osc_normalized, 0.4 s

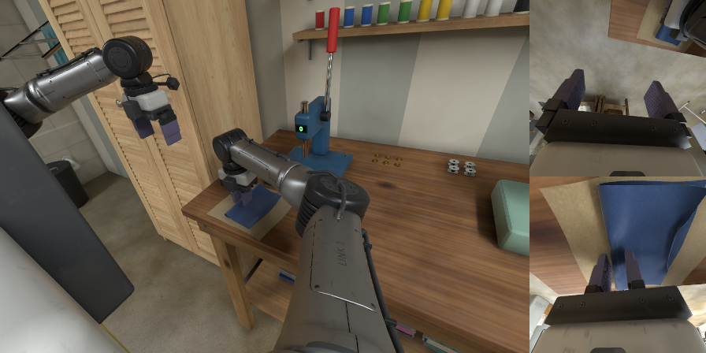R 506 180 823, 0 0 -100, 4 -100 0, 24. L 406 315 1052, 0 0 -100, 0 -100 0, 94. Camera 90 -219 1272, 67 49 -56, 53 -84 -11

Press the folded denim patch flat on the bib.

[-0.003, -0.006, 0.131, 0.000, 0.000, 0.000, 0.33, 0.000, 0.000, 0.000, 0.000, 0.000, 0.000, -1.00]
